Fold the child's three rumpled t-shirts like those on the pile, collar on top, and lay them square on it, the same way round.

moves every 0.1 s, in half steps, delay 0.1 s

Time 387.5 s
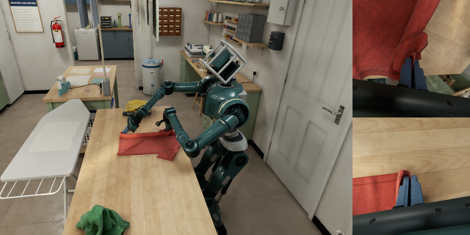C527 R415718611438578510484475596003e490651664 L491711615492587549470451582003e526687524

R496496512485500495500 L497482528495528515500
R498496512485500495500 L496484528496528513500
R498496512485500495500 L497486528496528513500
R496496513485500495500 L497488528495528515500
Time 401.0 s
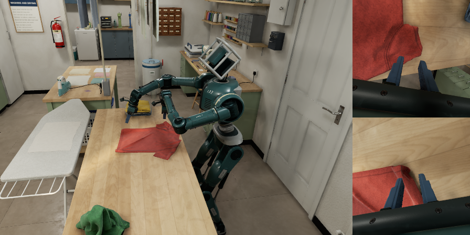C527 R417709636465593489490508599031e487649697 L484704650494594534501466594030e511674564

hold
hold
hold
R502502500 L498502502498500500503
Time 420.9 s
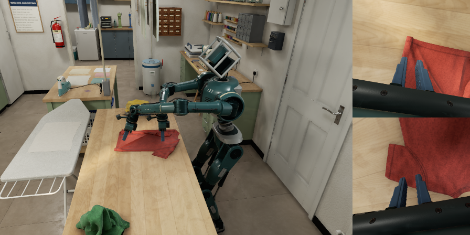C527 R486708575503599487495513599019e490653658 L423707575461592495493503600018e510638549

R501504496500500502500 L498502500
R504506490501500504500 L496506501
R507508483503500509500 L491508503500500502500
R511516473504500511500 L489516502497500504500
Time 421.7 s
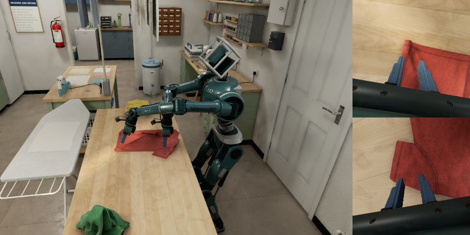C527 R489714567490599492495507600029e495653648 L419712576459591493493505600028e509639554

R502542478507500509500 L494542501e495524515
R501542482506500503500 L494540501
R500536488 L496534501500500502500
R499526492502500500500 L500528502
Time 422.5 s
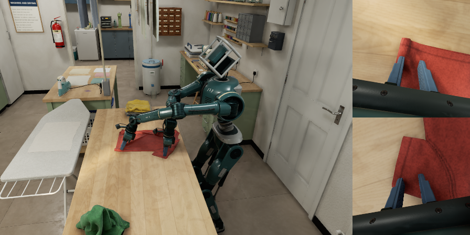C527 R489726562484599497495502600029e502658638 L418725576457590492493505600028e507648558

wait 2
R500500500 L500500500
R500502500 L500502500
R500504500 L498504500
R500506500 L498504500
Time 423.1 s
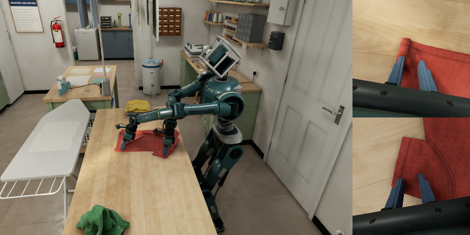C527 R489726562484599497495502600029e502658638 L418725576457590492493505600028e507648558

R498506500 L498504500
R498504500 L496506499
R498504500 L496506499
R498506500 L498506500
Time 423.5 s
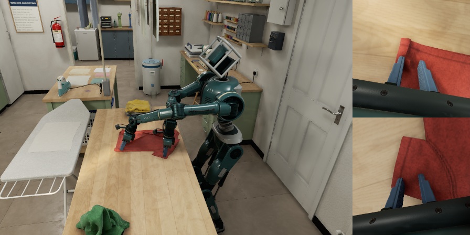C527 R488727562484599497495502600029e502659638 L417725576457590492493505600028e507649558

hold
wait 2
R498504500500500500490 L500508500500500500490
R498506500500500500490 L500508500500500500490
R498506500500500502490 L500508498500500498490
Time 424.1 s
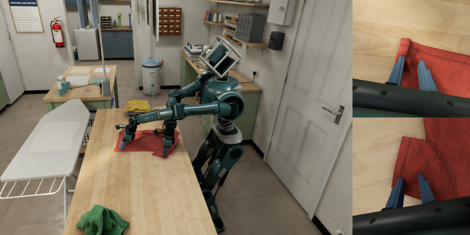C527 R488727562484599498495502600023e502659638 L417725576456590493493505600022e507649559

R500504498500500500491 L501506496498500498491
R500504498500500500491 L500508498498500500491
R500506498500500500495
L500508498500500498495
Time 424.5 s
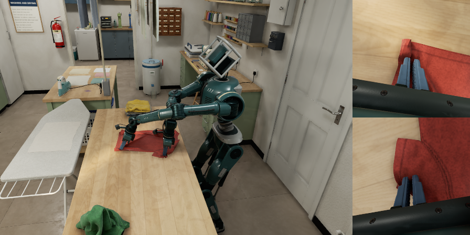C527 R488727562483599498495501600003e503659637 L417725576456590492493505600007e507649559

hold
hold
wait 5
R500504500 L498508498
hold
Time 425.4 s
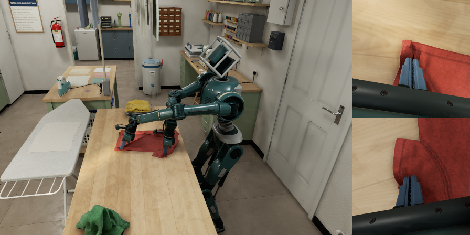C527 R488727562483599498495501600002e503659637 L417726576457590493493505600002e507650559

hold
R500506498 L500508500498500500500
hold
hold
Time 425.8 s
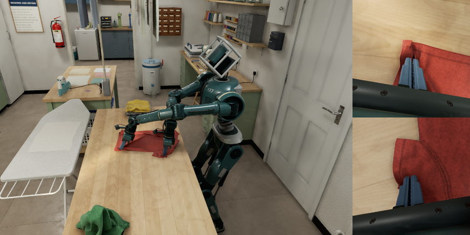C527 R488727562483599498495501600002e503659637 L417726576457590493493505600002e507650559

hold
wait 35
R500502500498500502500 L500506498
R500498500495500503500 L500504498
R498490500491500507500 L502500500498500498500
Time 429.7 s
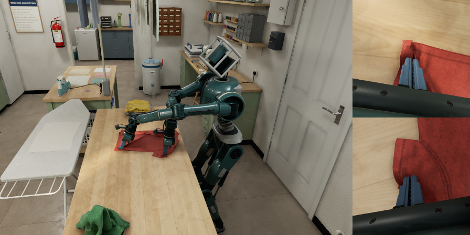C527 R488727562482598497495502600002e502659638 L417725576457590492493505600002e507650559

R498480502486500510500 L502494500496500497500
R499472506481502515500 L501488504494500499500
R500468512479502517500 L501484504492500501500e499496504
R501464518477502516500 L501484506490500500500
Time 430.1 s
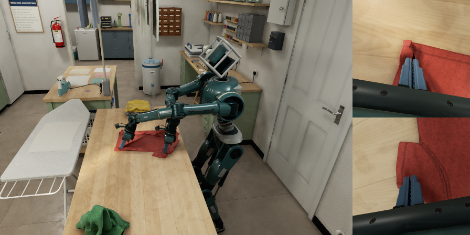C527 R488723563473595486495513599002e498657644 L417724576458590489493508599002e507649560

R498466524475504516500 L497486506489498502500
R499472530473504516500 L498490512488500502500e497502516
R496472536473504514500 L498486512488500502500
R500476538479502507500 L500488512488500502500
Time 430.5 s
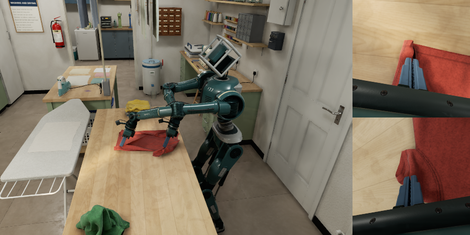C527 R488716568462587469495531595002e491652656 L417721578457589482493517598002e507648562

R500480538484502501500 L500490512486500502500
R499488540486502500500e486496559 L502496512486502502500e499508518
R497490542486500498500 L502496514488502502500
R497490544488500498500 L500496514488500502500
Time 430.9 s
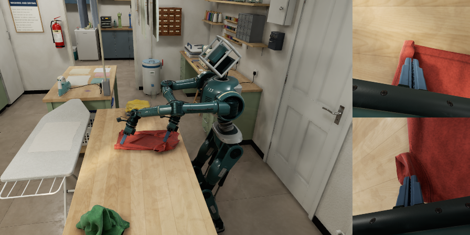C527 R487712577460582459496543590002e487652669 L417719581456586474493526596002e506648566

R498492546488500498500 L497496516488500502500
R498496548487498496500 L500500514488502502500
R498498548487498494500e500504571 L500502512488502502500
R496502546489498494500 L498502512487502504500
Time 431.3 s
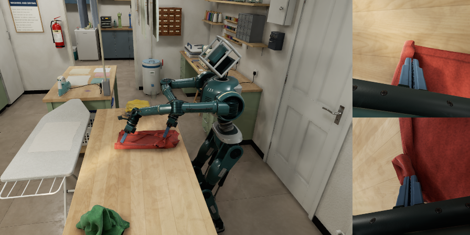C527 R487710587463579451496552585002e486653684 L417718584455583466494534594002e506650571

R495506542491496492500 L498502512487502504500
R497506542489494490500 L498502512487502504500
R499512544489496490500 L498508514488502502500e505526531
R499512544489496490500 L498508514487502504500
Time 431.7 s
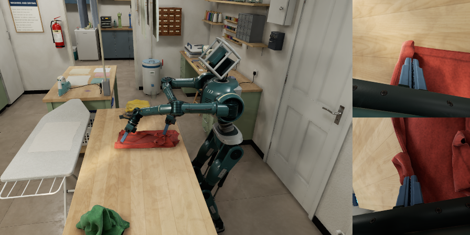C527 R486711596469577444497559581002e487655698 L416719586452578460494543590002e506652576

R499514542492494488500 L500510512485502504500
R499518540492490487500e519494554 L500508514485504506500
R497518540494490487500 L500506514487504506500e508524524
R498522538494490485500 L500510512487504506500
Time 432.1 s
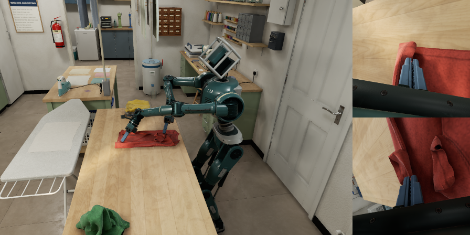C527 R486714605479575437498564577002e491656712 L416720590449572453495552585002e507657583

R500528536494488485500 L500512510487504506500
R499528530494490487500 L500512512487506506500
R499522520496492489500 L499508508489504506500
R498516510497494491500 L499506504491502505500
